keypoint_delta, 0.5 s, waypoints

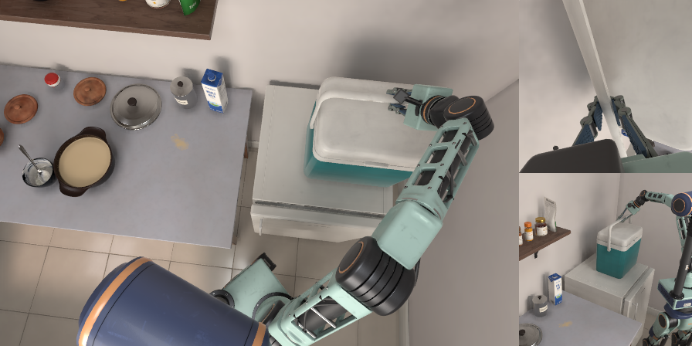R 366 739 424, -10 78 61, -9 61 -79, 14. Camera 1157, 0 96 27, 100 0 0

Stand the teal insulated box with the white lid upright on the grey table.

R498458494498510489501492511
